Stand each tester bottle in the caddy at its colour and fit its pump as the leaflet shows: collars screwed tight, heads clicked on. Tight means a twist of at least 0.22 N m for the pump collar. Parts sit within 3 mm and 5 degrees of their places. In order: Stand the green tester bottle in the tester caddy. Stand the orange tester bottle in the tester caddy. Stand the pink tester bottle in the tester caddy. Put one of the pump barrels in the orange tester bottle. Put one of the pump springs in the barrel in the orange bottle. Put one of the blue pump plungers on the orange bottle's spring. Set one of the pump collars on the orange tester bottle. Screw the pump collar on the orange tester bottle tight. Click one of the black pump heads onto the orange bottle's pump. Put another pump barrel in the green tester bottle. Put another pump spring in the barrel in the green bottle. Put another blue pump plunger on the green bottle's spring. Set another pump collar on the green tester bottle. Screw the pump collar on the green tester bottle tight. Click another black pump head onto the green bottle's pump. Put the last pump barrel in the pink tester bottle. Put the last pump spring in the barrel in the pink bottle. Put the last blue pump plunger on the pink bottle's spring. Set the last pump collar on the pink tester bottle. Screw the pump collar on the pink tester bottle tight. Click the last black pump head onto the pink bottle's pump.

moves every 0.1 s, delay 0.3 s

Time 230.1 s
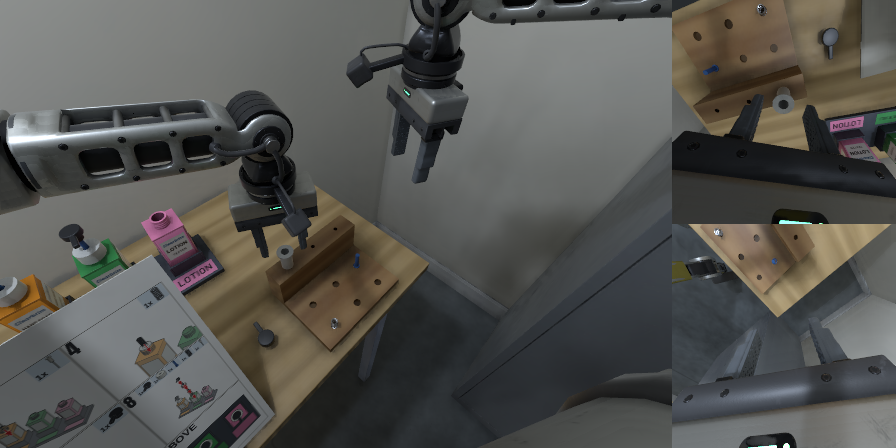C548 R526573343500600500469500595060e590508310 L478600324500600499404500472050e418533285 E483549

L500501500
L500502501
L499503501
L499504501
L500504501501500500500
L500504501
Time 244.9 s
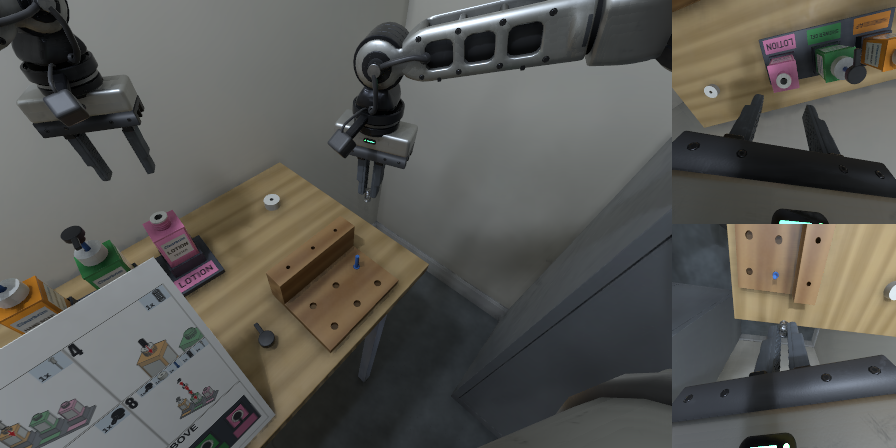C548 R514588350499600500408500540011e576515318 L420574340500600500404500472050e397522272 E483549

hold
hold
hold
B500500503
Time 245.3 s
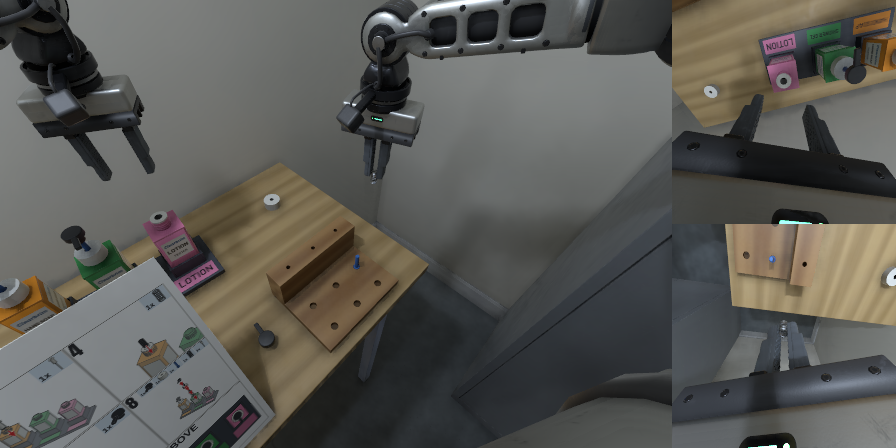C548 R516586354500600500408500540011e576514318 L420574340500600500404500471050e397522272 E483549

B500500511
B500500523
R499500500 B500500536
R498500500 L498500499 B500500547
B500500556
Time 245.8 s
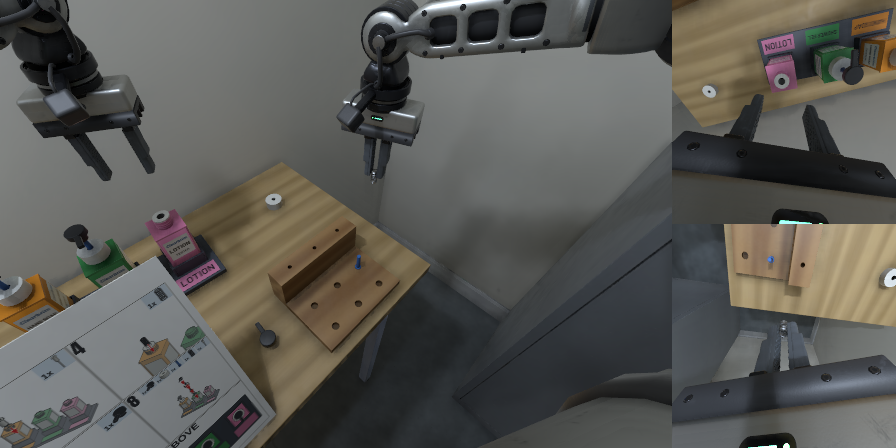C548 R516586354500600500408500540011e574514319 L420574340500600500404500472050e396522271 E483549

B500500563
B500500569
B500500573
R499500500 B500500575
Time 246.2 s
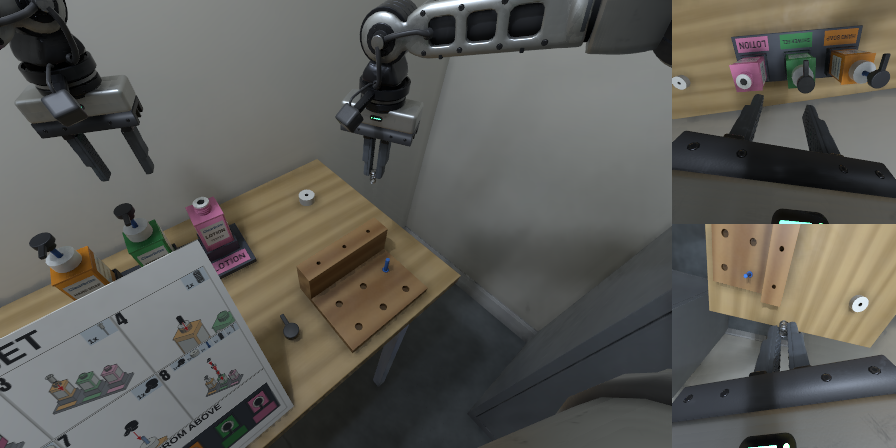C548 R515586354500600500408500540011e573514320 L420574340500600500404500471050e396522269 E483549

B500500575
B500500573
B500500568
B500500561
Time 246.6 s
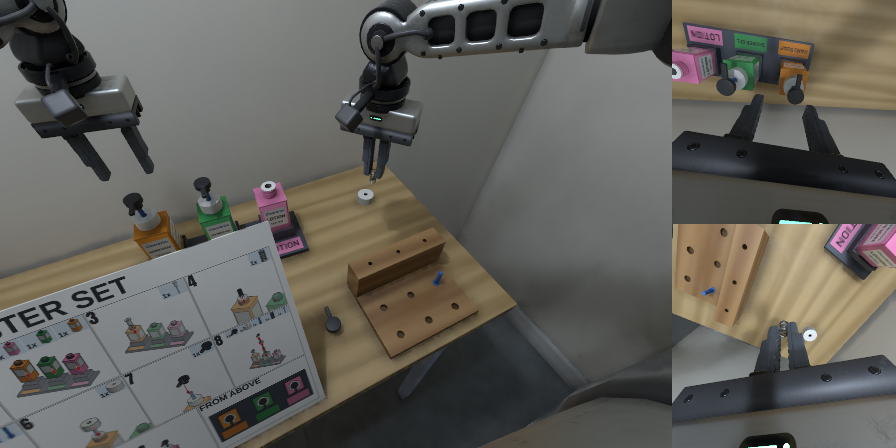C548 R515586354500600500408500540011e575514318 L420574340500600500404500471050e397522272 E483549

B500500553
R501500500 B500500544
B500500533
L501500500500500500500 B500500521
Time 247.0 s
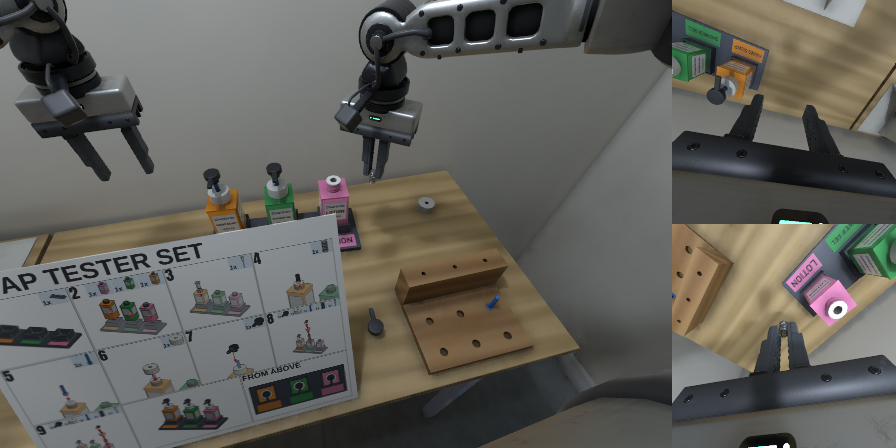C548 R515586354500600500408500540011e573514320 L420574340500600500404500472050e396522270 E483549

R502500500 B500500509
L502500501
L501500501
hold
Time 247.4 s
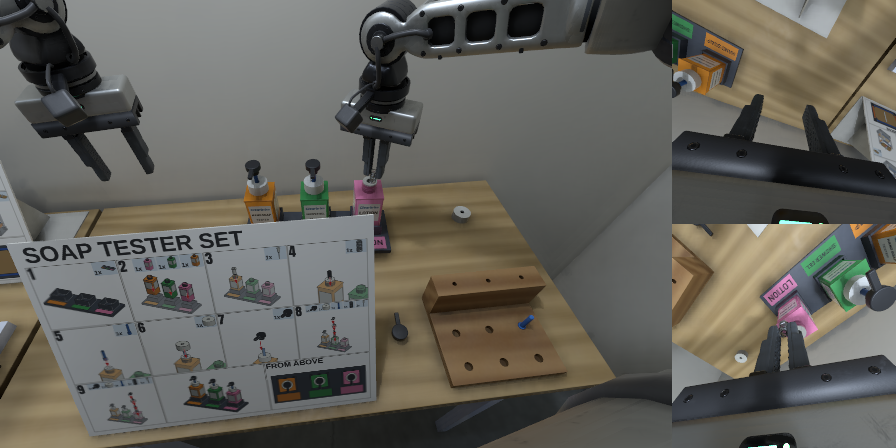C548 R515586354500600500408500540011e576514318 L420574340500600500404500472050e397522272 E483549

hold
hold
hold
R501498511
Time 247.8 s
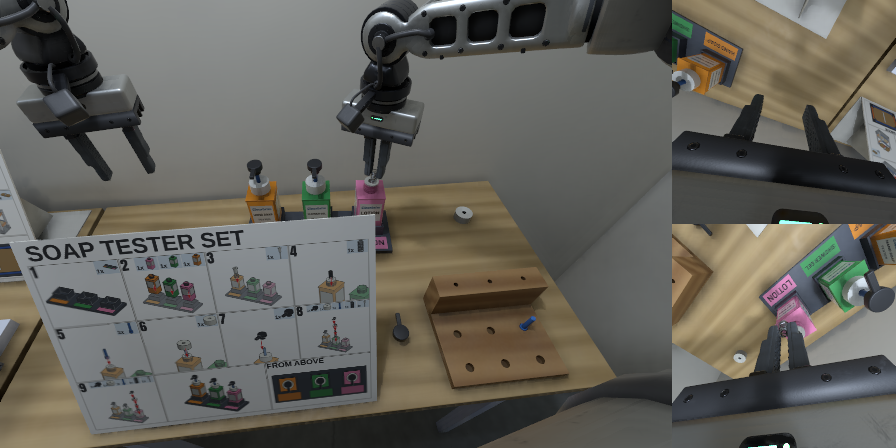C548 R516586354500600500408500540011e576514318 L420574340500600500404500472050e397522272 E483549

R502499522
R502506524
R501513520
R501515511
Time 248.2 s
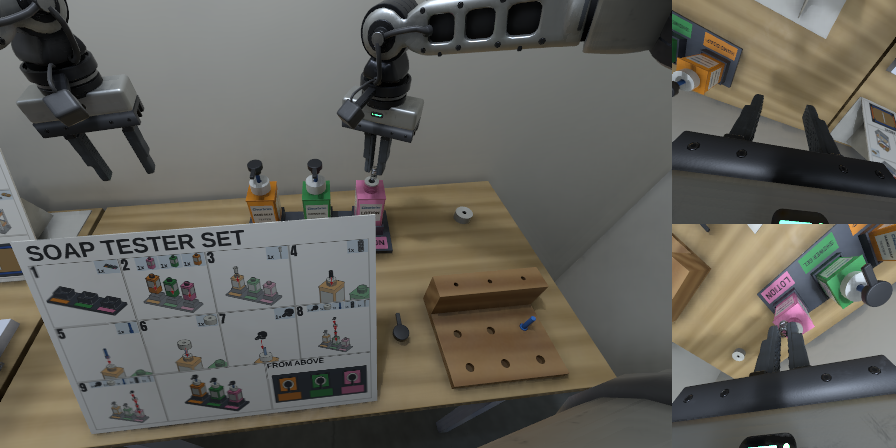C548 R516585359500600500408500540011e574515319 L420574340500600500404500471050e397522272 E483549

R500513504
R500507501
hold
hold
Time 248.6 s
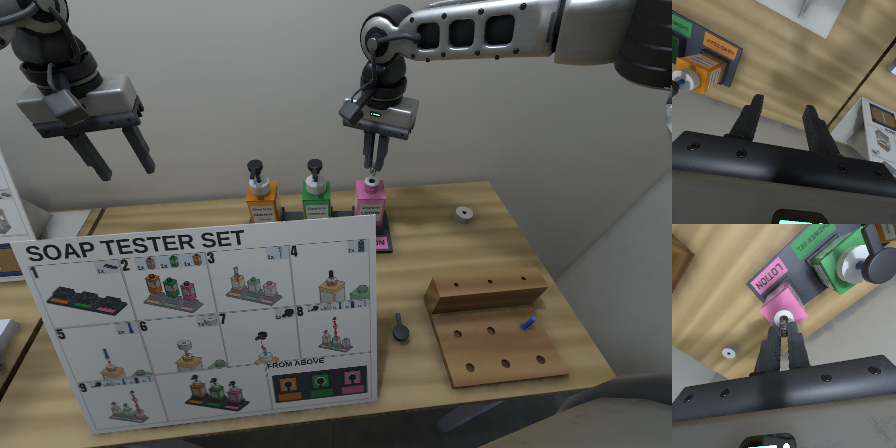C548 R516590365500600499408500540011e571518320 L420574340500600500404500471050e397522272 E483549

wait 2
R500501500
R500503500
R501504500
R500504500
R500504500
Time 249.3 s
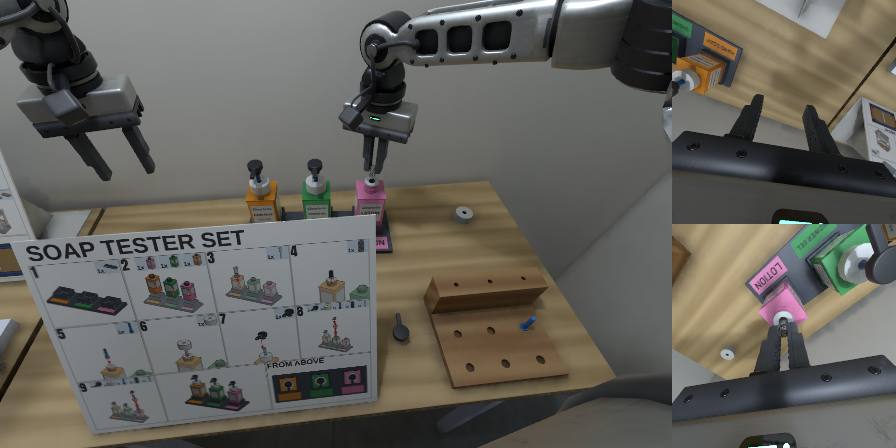C548 R516592365500600500408500540011e570519320 L420574340500600500404500471050e397522272 E483549

R500504500
R500504500
R500504500
R500504499
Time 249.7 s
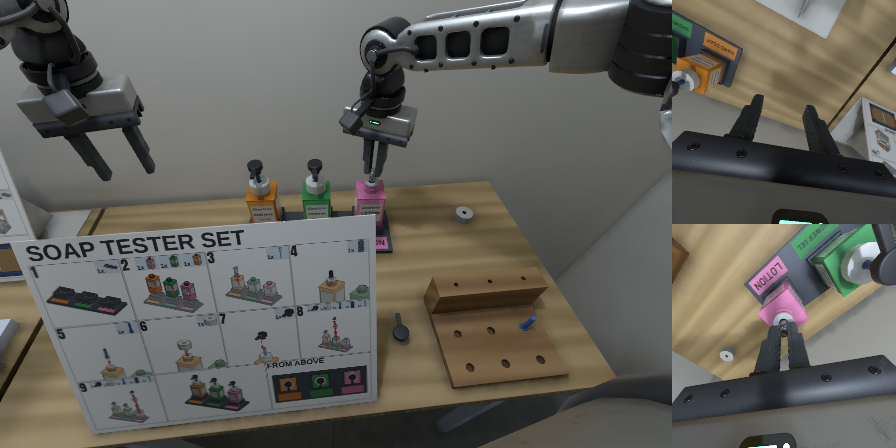C548 R517594365500600500408500540011e570520321 L420574340500600500404500472050e397522272 E483549

R500504499
R500504500
R500504500
R500504500
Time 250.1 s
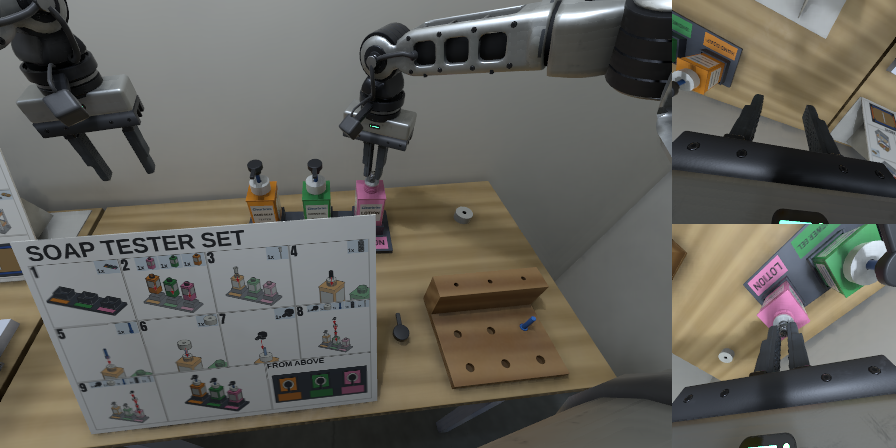C548 R516595365500600500408500540011e570521321 L420574340500600500404500472050e397522272 E483549

R500504500
R500503500
hold
hold
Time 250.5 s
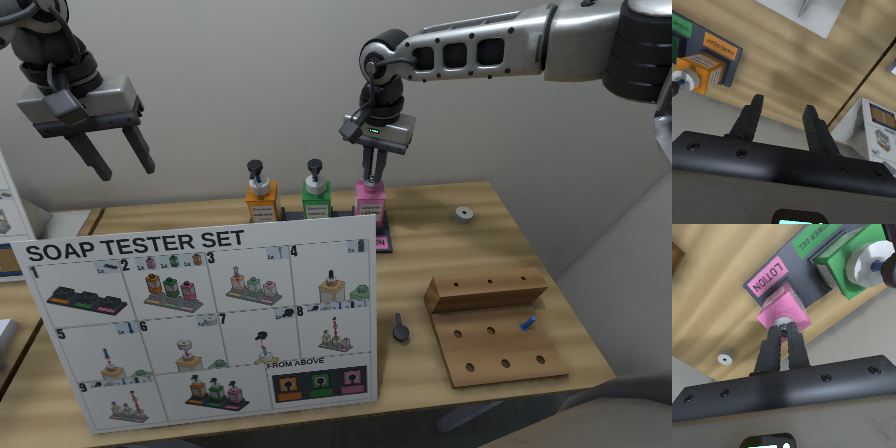C548 R517597365500600500408500540011e570522321 L420574340500600500404500472050e397522272 E483549

hold
R500500500500500499521
hold
hold
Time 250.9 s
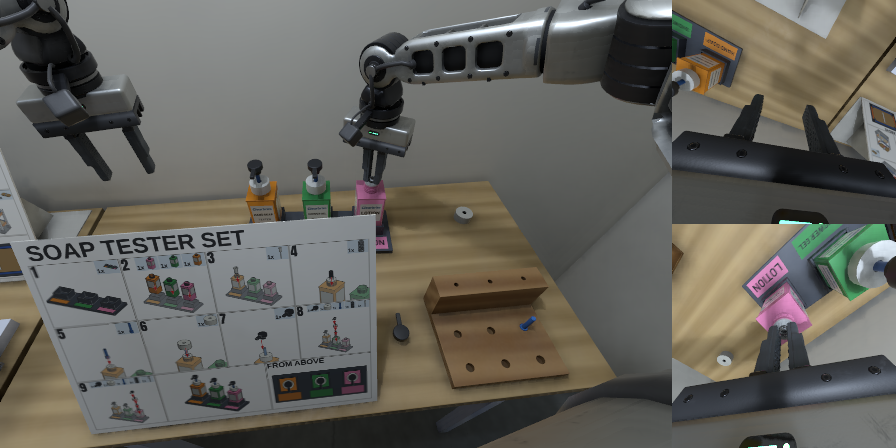C548 R516598365500600500408500540011e570522321 L420574340500600500404500472050e397522272 E483549

hold
hold
hold
hold
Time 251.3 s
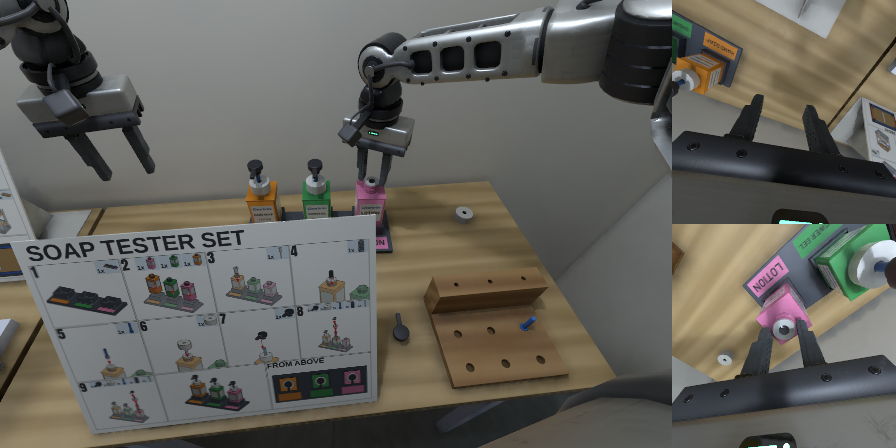C548 R516598365501600500408501540032e570522321 L420574340500600500404500471050e397522272 E483549

hold
R500501500
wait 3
R501491500
R504483498
R513483489
R522489479
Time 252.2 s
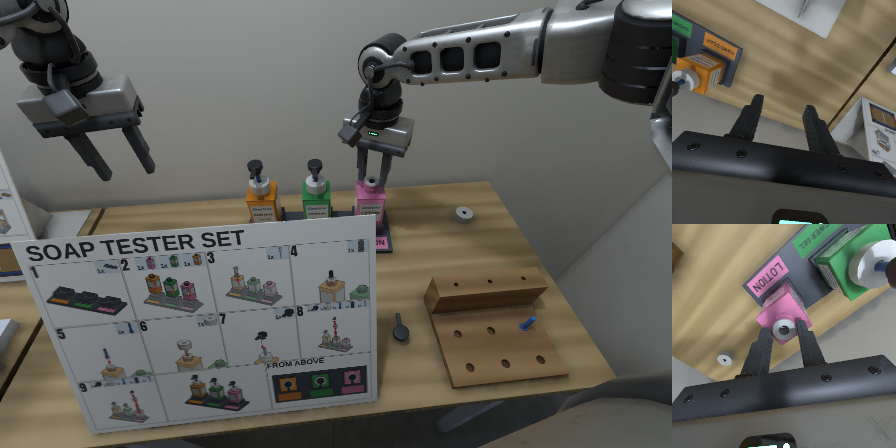C548 R517598364501600500408501540032e570521321 L420574340500600500404500472050e397522272 E483549

R531496472
R536501467
R538505465500500500500e544500475
R538507465500500500503e542501472
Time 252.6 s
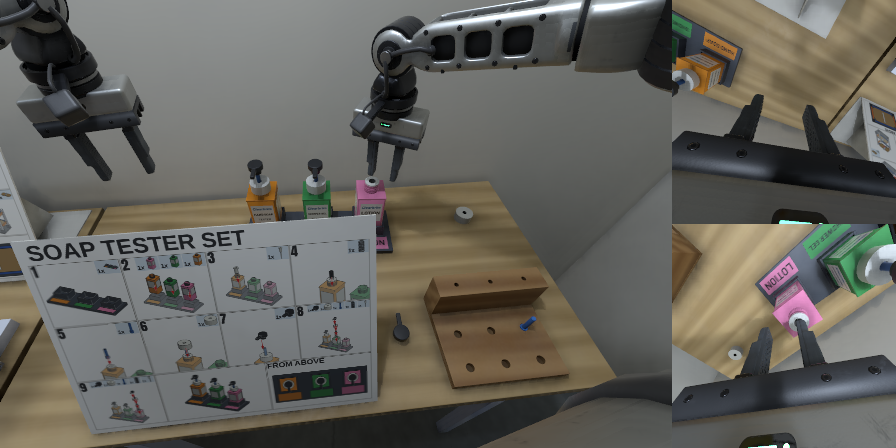C548 R522592360501600500408501540032e578518318 L420574340500600500404500472050e397522272 E483549

R538508465e539506470
R538509465499500500495e537510467
R537510465
R537511465
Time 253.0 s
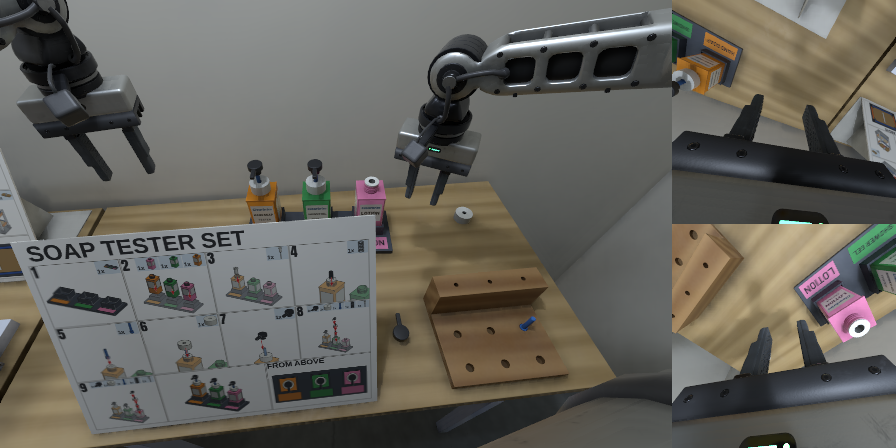C548 R541594343500600501408500540035e601519304 L420574340500600500404500472050e397522272 E483549

R537511465500500500505
R537512466
R536515466
R536517466
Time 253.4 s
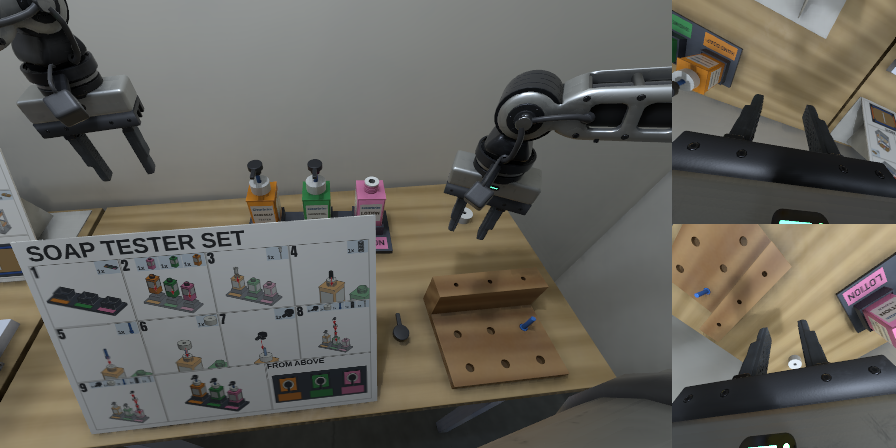C548 R557598328500600500408499540035e617526285 L420574340500600500404500471050e397522272 E483549

R534520468
R530524471
R523526479e503499473
R514525488e502493490
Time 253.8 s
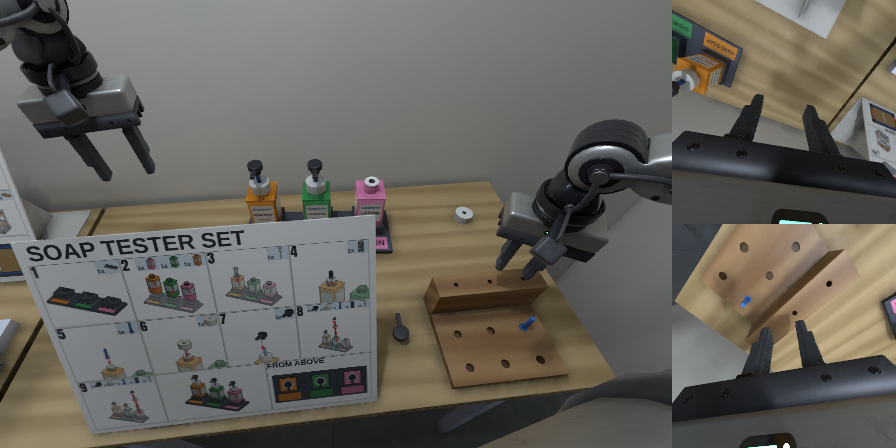C548 R573605313499600501408499540030e625534261 L420574340500600500404500472050e397522272 E483549

R507520495e501494501
R502514498e500495507
R500507499
hold
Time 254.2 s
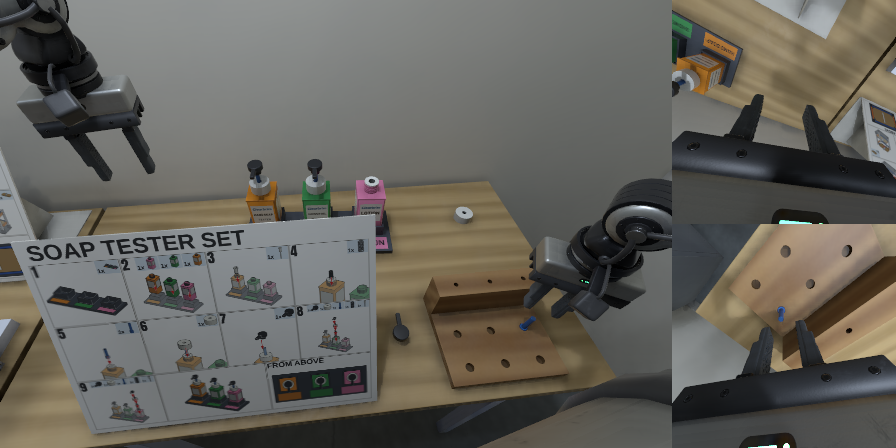C548 R582616304500600500408500540030e626533254 L420574340500600500404500471050e397522272 E483549

hold
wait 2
R500501501
R500503501
R499505500
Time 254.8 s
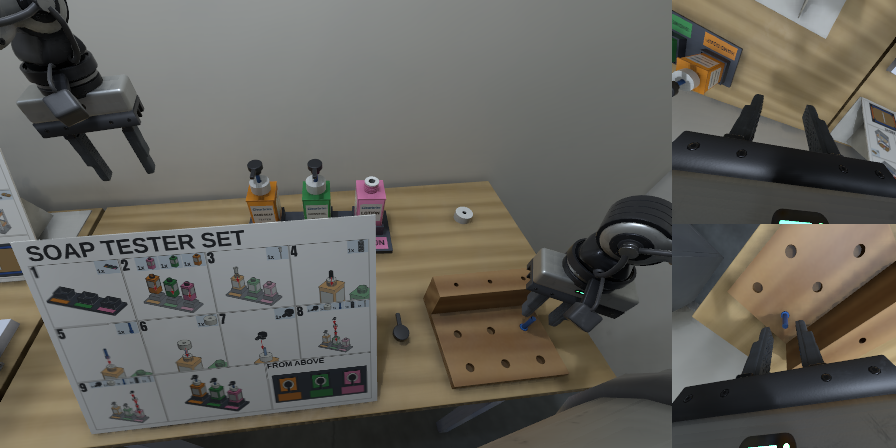C548 R582619304500600500408500540030e626532256 L420574340500600500404500471050e397522272 E483549

R499505499e499497507
R499505500e499495509
R499505500e499498506
R500505500
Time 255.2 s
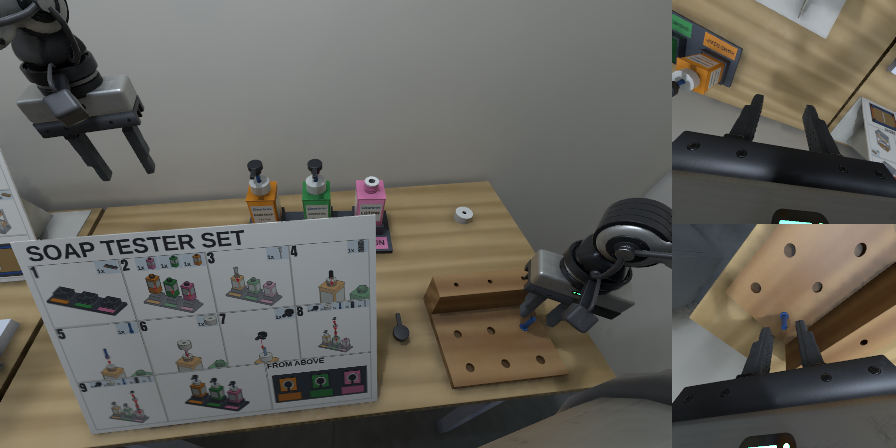C548 R582620304500600500408500540030e626532258 L420574340500600500404500471050e397522272 E483549

R500505500
R500505500
R500505500
R500505500e499497507
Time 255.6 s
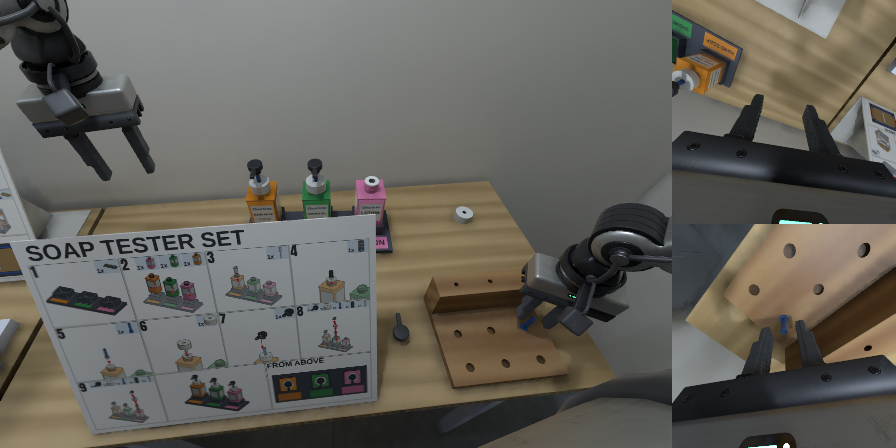C548 R582623304500600500408500540030e625531260 L420574340500600500404500471050e397522272 E483549

hold
R500501500
hold
R500500500500500500470
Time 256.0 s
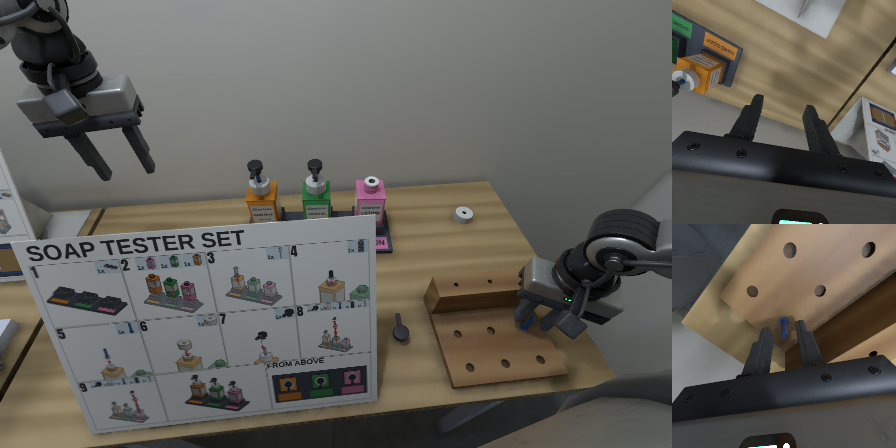C548 R582625304500600500408500540030e625531261 L420574340500600500404500472050e397522272 E483549

hold
hold
hold
hold
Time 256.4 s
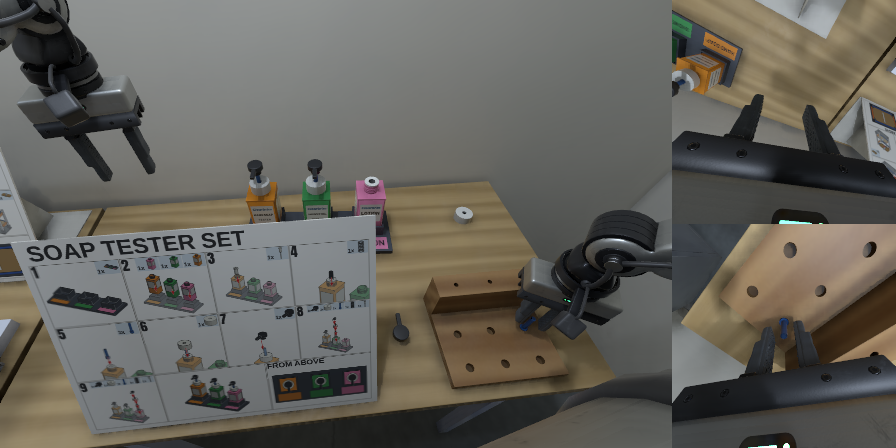C548 R582625304500600500408500540007e625530262 L420574340500600500404500472050e397522272 E483549

hold
R500489500
R499477501
R497466502
R494458505
R489459511
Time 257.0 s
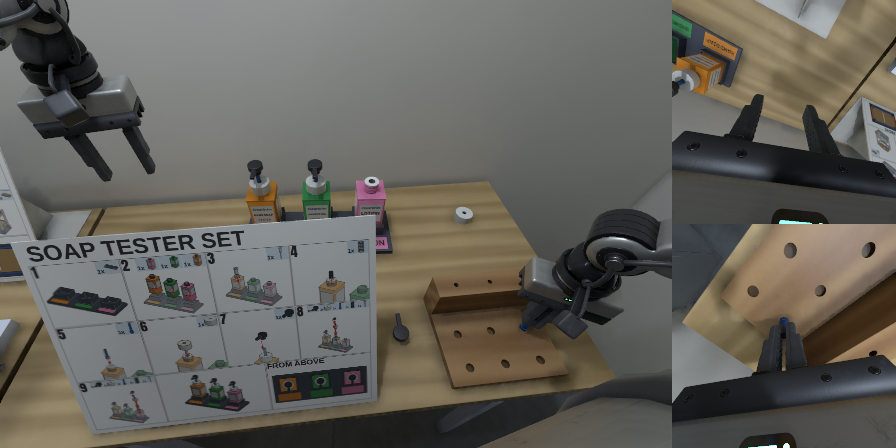C548 R582621304500600501408500540007e625530259 L420574340500600500404500471050e397522272 E483549

R482466517499500500500
R474478525
R468488530
R465492533
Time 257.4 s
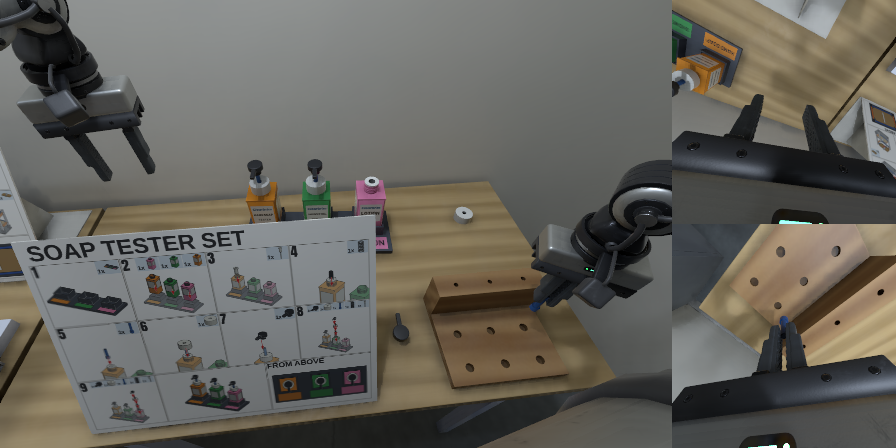C548 R578604308500600501408500540007e625530259 L420574340500600500404500471050e397522272 E483549

R464492534
R463490534
R463489534
R464487534e471491541
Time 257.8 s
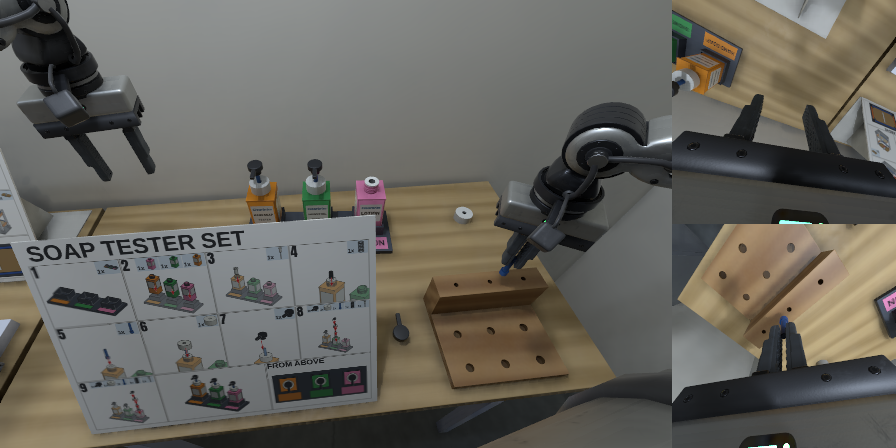C548 R564599321500600500408500540007e619530281 L420574340500600500404500471050e397522272 E483549

R464486533
R464485533
R465486533
R465486533
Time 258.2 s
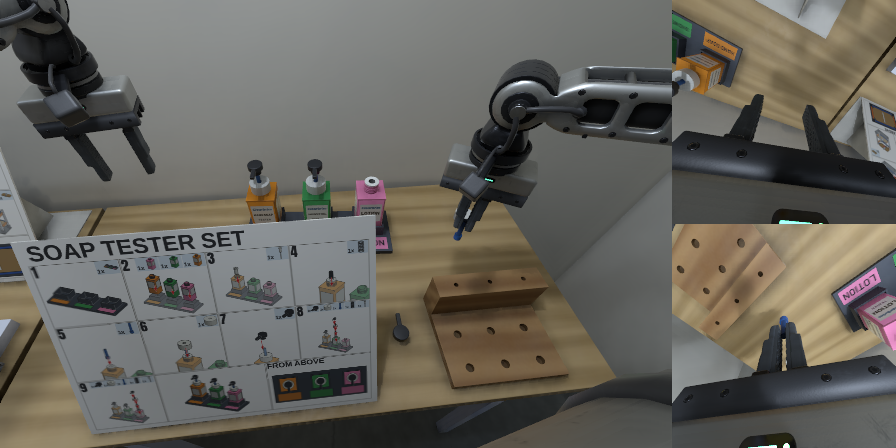C548 R547593336500600500408500540007e606527300 L420574340500600500404500472050e397522272 E483549

R464486533500499500500
R466489532
R468493530
R474499525
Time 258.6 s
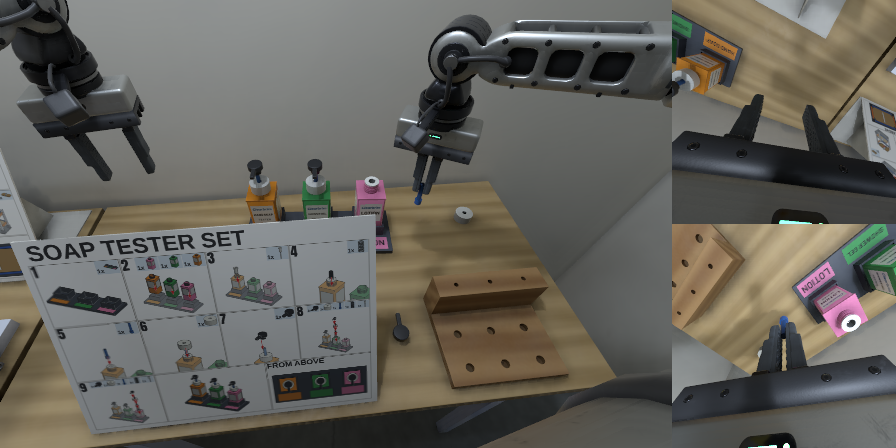C548 R533587349500600499409500540007e594525310 L420574340500600500404500472050e397522272 E483549

R480505518
R489510510
R497511503
R501507500
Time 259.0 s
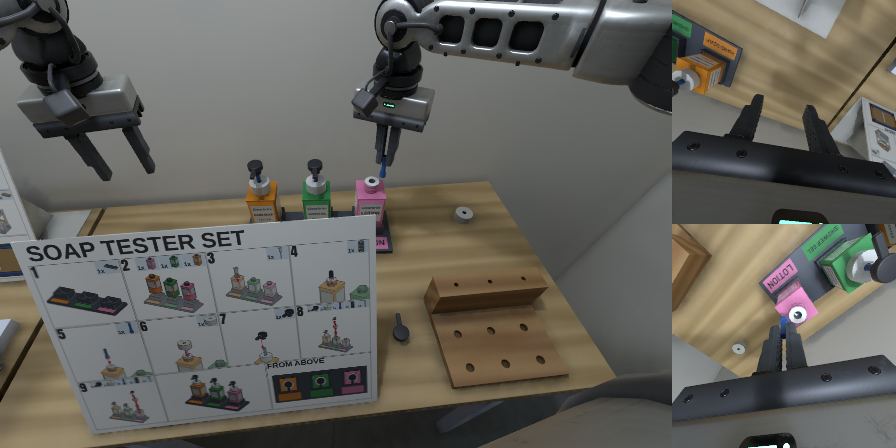C548 R519584362500600499408501540007e577524319 L420574340500600500404500472050e397522272 E483549

R501502500
hold
hold
R500501500
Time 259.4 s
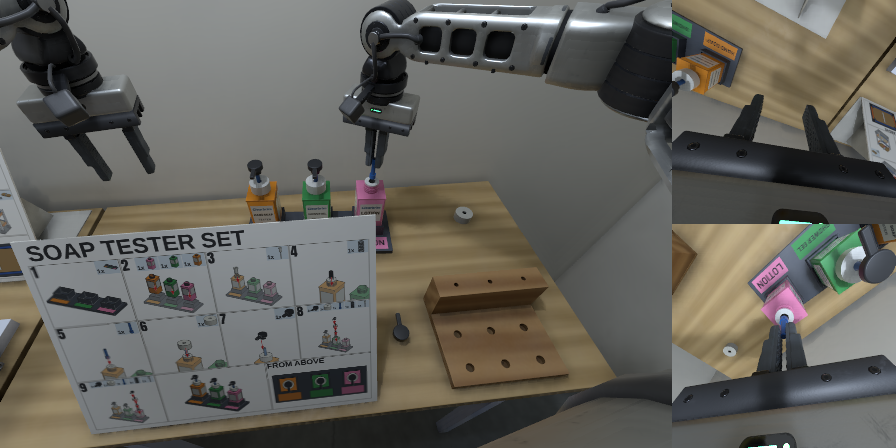C548 R517588364500600500408500540007e573526320 L420574340500600500404500472050e397522272 E483549

R500502501
R500504501501500500500
R500504501
R501504501
R500504500
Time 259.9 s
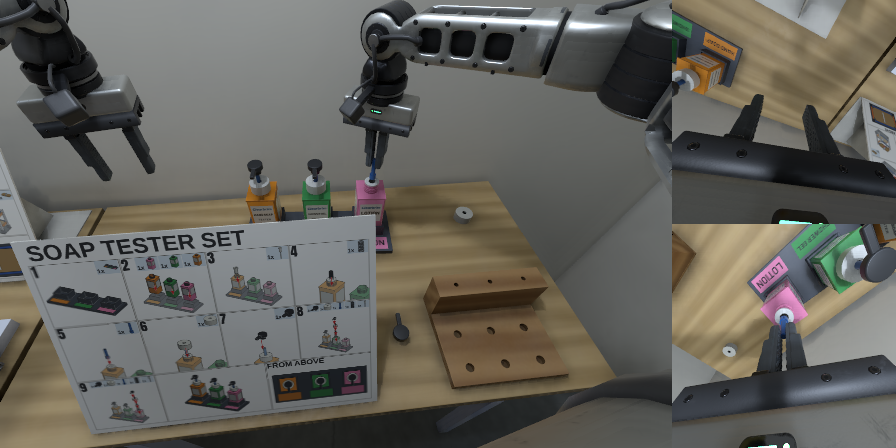C548 R517589365500600500408500540007e573526320 L420574340500600500404500471050e397522272 E483549

R500504500
R500504500
R500504500
R500504500
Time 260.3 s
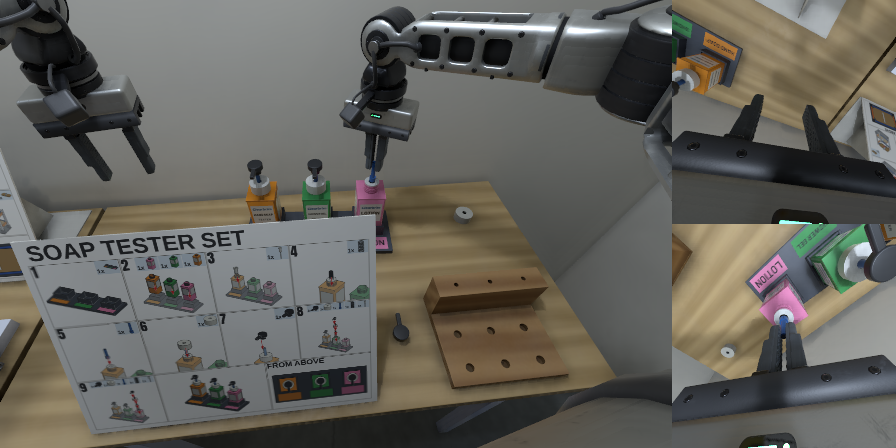C548 R517591365500600500408500540007e573527320 L420574340500600500404500472050e397522272 E483549

R500504500
R500505500
hold
hold
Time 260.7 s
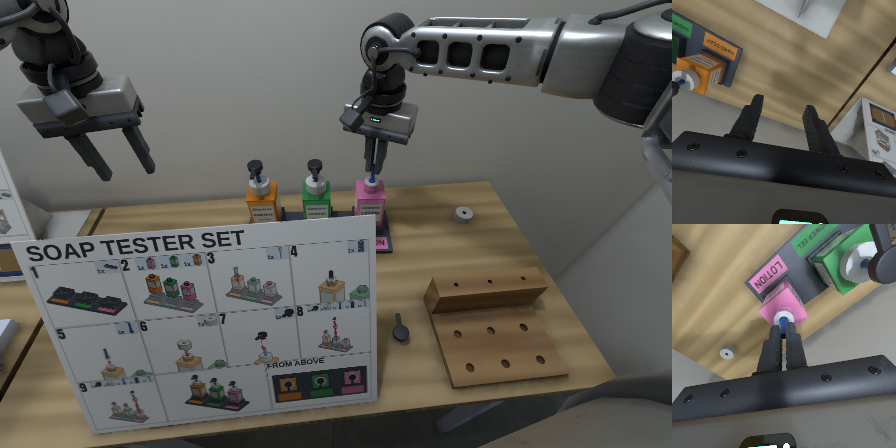C548 R517593365500600500408500540007e573528320 L420574340500600500404500472050e397522272 E483549

R500501500
hold
hold
R500501500500500500523
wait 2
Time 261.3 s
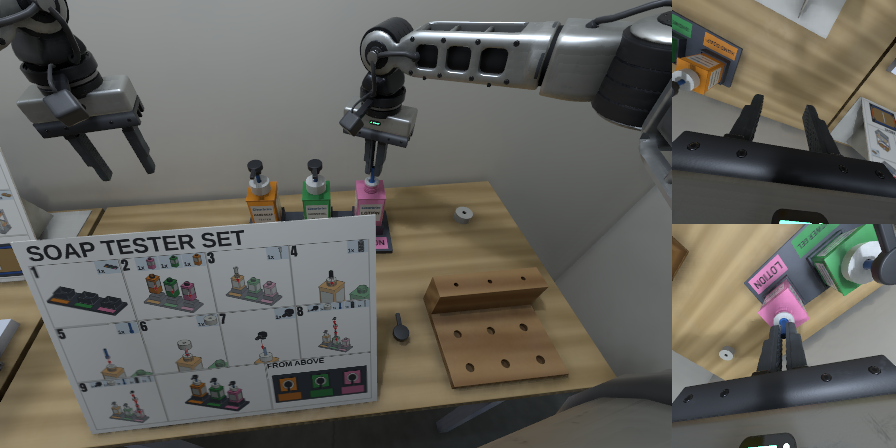C548 R517593365500600500408500540007e573528321 L420574340500600500404500472050e397522272 E483549

hold
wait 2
R500488501
R502477501500499500500
R513475502500492500500
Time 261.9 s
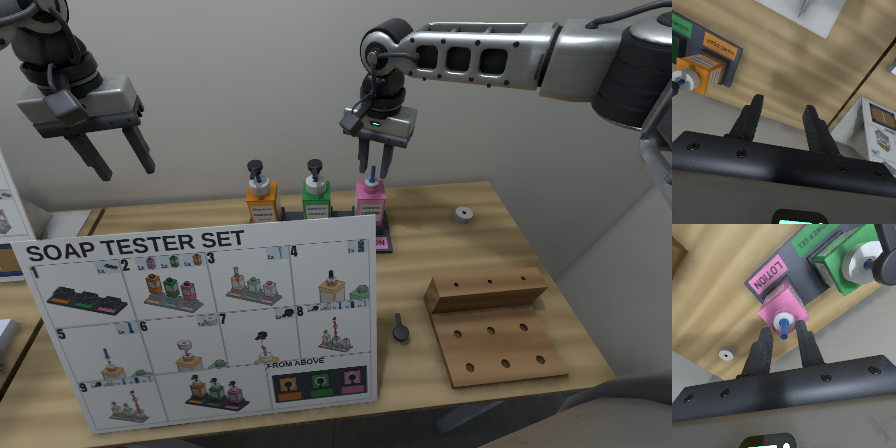C548 R517594365500600500408500540030e573528320 L420574340500600500404500471050e397522272 E483549

R527481503500485500500
R541492505500479500500e526494490
R550504507499474500500
R551514507500472500500
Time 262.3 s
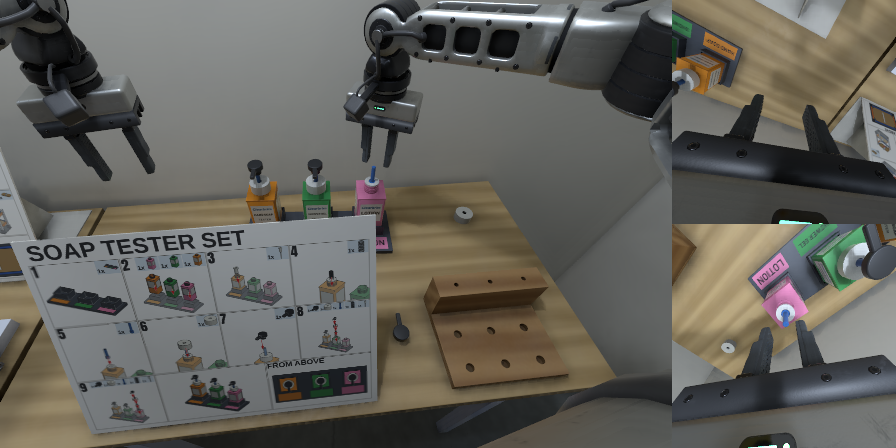C548 R521585366500600501405500532030e578525319 L420574340500600500404500472050e397522272 E483549

R549523507500471500530
R545529506500471500500
R542534506500472499500
R540538506500472499500
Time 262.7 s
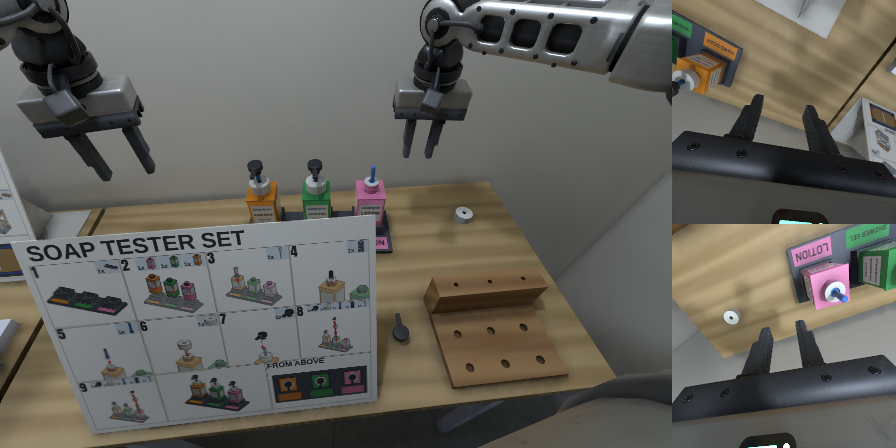C548 R542588369500600500400500493032e590527313 L420574340500600500404500472050e397522272 E483549

R537540505500471500500
R534542505500471500500
R531541505501473500500
R524537504501476500500
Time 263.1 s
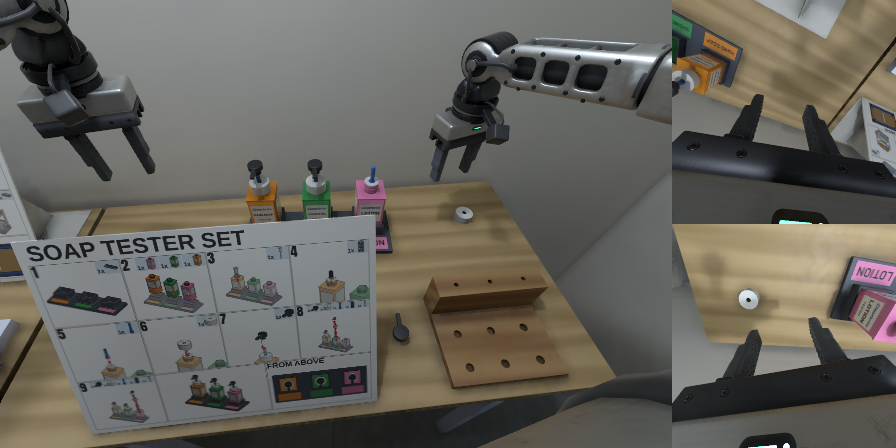C548 R558601371500600500410500456060e594532310 L420574340500600500404500472050e397522272 E483549

R516532502500481500500
R508524501500489500500
R503516501
R500508500
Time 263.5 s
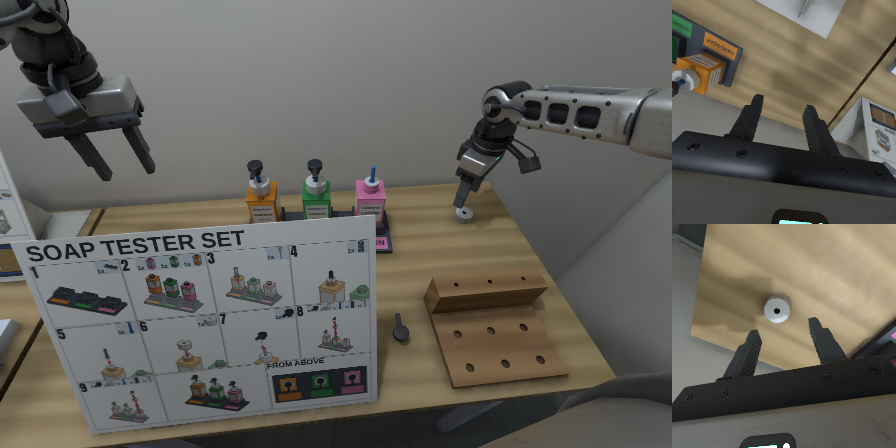C548 R572621373500600500437500422060e593541309 L420574340500600500404500472050e397522272 E483549

hold
hold
hold
hold
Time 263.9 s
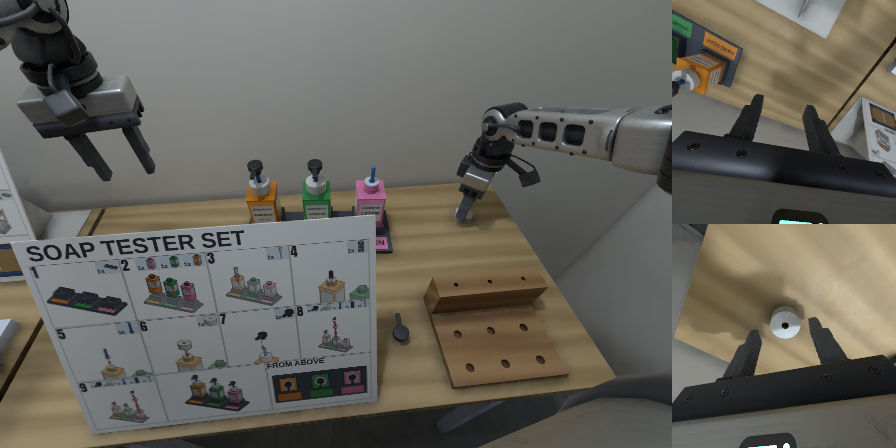C548 R574627373500600500442500418060e592543310 L420574340500600500404500471050e397522272 E483549

R500502500
R500504500
R500505499
R501504499
R501504499
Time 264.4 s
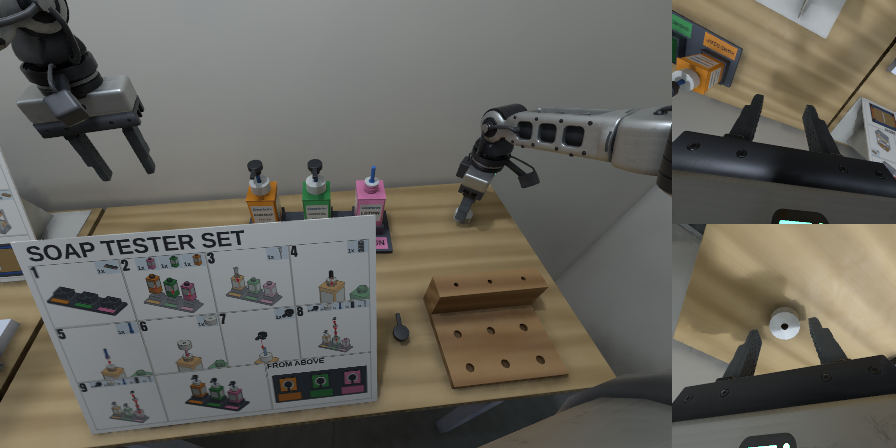C548 R574628373500600500442500418060e592543310 L420574340500600500404500471050e397522272 E483549

R500504500
R499505500
R500506500
R501506500
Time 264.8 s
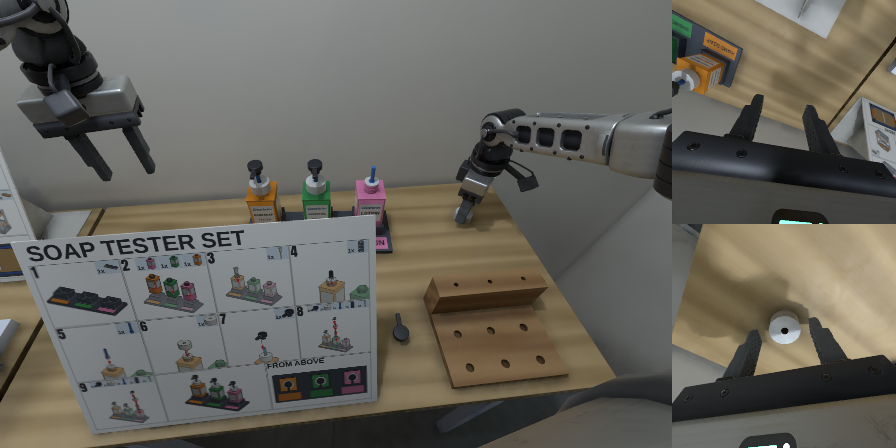C548 R574630373500600500442500418060e592544310 L420574340500600500404500472050e397522272 E483549

R500505500
R499503500
R500502500
hold
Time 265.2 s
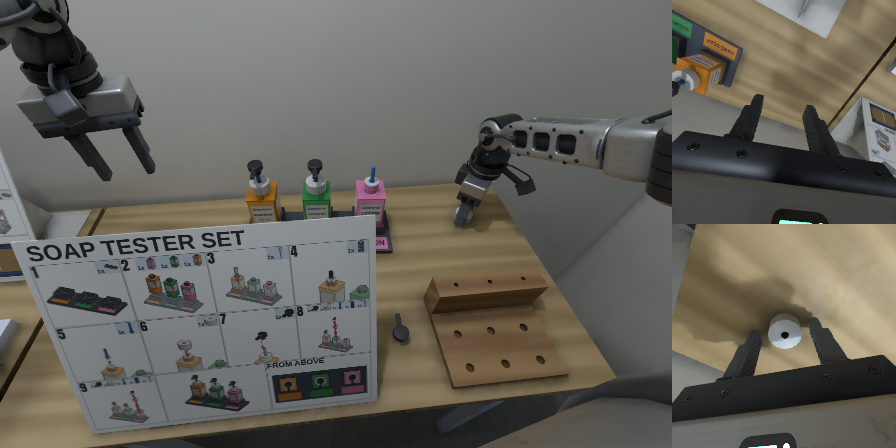C548 R574632373500600500442500418060e591545310 L420574340500600500404500472050e397522272 E483549

hold
R500500500500500500460
R500500500500500500460
R500500500500500500460
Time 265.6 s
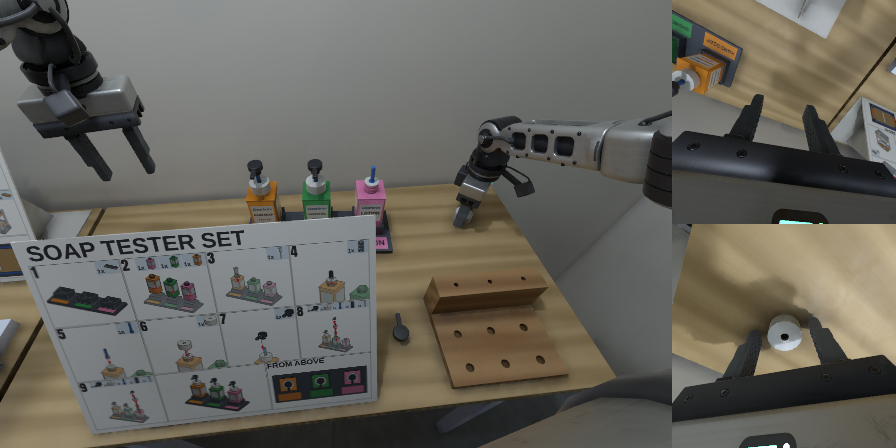C548 R574633373500600500442500418060e590546310 L420574340500600500404500472050e397522272 E483549

R500500500500500500490
R500500500500500500490
R500500500500500500490
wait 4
R498489500500496500500
R495478499500490500500
R489470499500478500500e508482498
